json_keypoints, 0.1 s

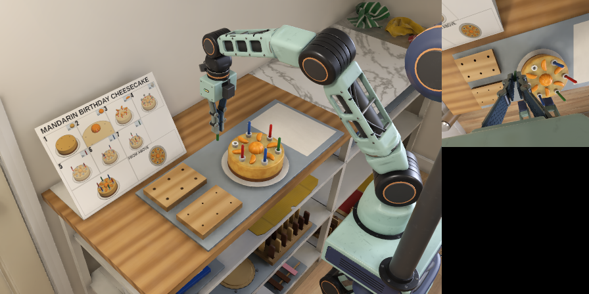R 559 62 187, 0 0 -100, -1 -100 0, 8. Base. Camera -165 855 1016, 51 -57 -65, -74 -67 1
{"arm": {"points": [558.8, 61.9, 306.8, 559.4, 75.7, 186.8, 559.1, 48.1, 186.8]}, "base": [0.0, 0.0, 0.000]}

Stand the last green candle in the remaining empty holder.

{"arm": {"points": [549.2, 32.2, 307.4, 549.5, 41.9, 187.4, 549.3, 21.9, 187.5]}, "base": [-0.2, 0.1, 0.000]}
